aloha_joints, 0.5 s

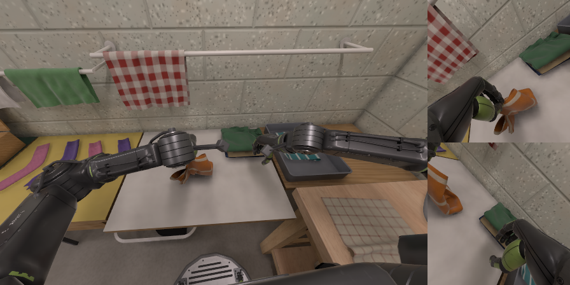R joints 98 72 -108 129 53 -55 58, 437 -245 142, 3 2 -100, 98 21 3, 37, tips 15 21 124, 21 73 125, 4 73 125, -12 73 122, -28 75 109. L joints 69 21 -71 123 33 -108 80, 438 17 183, 11 0 -99, -99 2 -11, 0, tips 16 -48 120, 21 -56 125, 4 -57 124, -12 -53 121, -28 -55 109. Torso joints 436. Base. Head -8 45. Camera 103 -13 587, 70 -10 -71, -14 -99 0
[1.208, 0.365, -1.244, 2.149, 0.579, -1.882, 1.405, 0.00, 0.016, -0.048, 0.120, 0.021, -0.056, 0.125, 0.004, -0.057, 0.124, -0.012, -0.053, 0.121, -0.028, -0.055, 0.109, 1.717, 1.255, -1.890, 2.253, 0.923, -0.958, 1.016, 0.39, 0.015, 0.021, 0.124, 0.021, 0.073, 0.125, 0.004, 0.073, 0.125, -0.012, 0.073, 0.122, -0.028, 0.075, 0.109, 0.436, 0.000, 0.000, 0.000, -0.139, 0.785]

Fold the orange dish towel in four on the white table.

[1.439, 0.495, -1.174, 2.183, 0.821, -1.800, 1.323, 0.00, 0.017, -0.056, 0.117, 0.021, -0.047, 0.121, 0.004, -0.055, 0.123, -0.012, -0.054, 0.121, -0.028, -0.055, 0.109, 1.715, 1.256, -1.892, 2.252, 0.920, -0.956, 1.017, 0.38, 0.015, 0.021, 0.124, 0.021, 0.072, 0.125, 0.004, 0.073, 0.125, -0.012, 0.073, 0.122, -0.028, 0.076, 0.109, 0.436, 0.000, 0.000, 0.000, -0.142, 0.786]
